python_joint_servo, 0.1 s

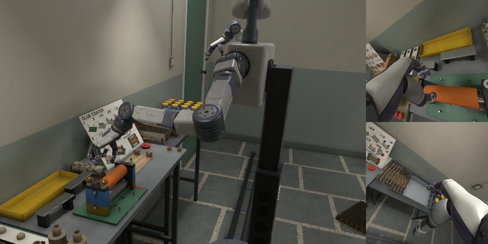R joints 2 70 52 131 87 -112 26, 340 -422 515, 0 0 -100, 100 0 0, 96, tips 15 -12 123, 21 106 124, 4 106 125, -13 107 122, -28 104 102. L joints -19 64 11 105 36 -63 52, 453 551 193, -1 0 -100, -81 -59 1, 44, tips 15 -17 124, 23 -76 125, 6 -76 125, -10 -40 66, -21 -39 59. Torso joints 901. Base. Camera -241 1412 701, 37 -88 -30, -91 -40 4
right.servo_j([0.034, 1.221, 0.902, 2.279, 1.514, -1.951, 0.453])
right.gripper.move(0.096)
right.move_thumb(0.015, -0.012, 0.123)
right.move_index(0.021, 0.106, 0.124)
right.move_middle(0.004, 0.106, 0.125)
right.move_ring(-0.013, 0.107, 0.122)
right.move_little(-0.028, 0.104, 0.102)
left.servo_j([-0.329, 1.126, 0.197, 1.835, 0.632, -1.103, 0.915])
left.gripper.move(0.044)
left.move_thumb(0.015, -0.017, 0.124)
left.move_index(0.023, -0.076, 0.125)
left.move_middle(0.006, -0.076, 0.125)
left.move_ring(-0.010, -0.040, 0.066)
left.move_little(-0.021, -0.039, 0.059)
torso.move(0.901)
base.move(0.000, 0.000, 0.000)

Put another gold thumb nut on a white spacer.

left.servo_j([-0.282, 1.097, 0.113, 1.960, 0.551, -1.190, 1.003])
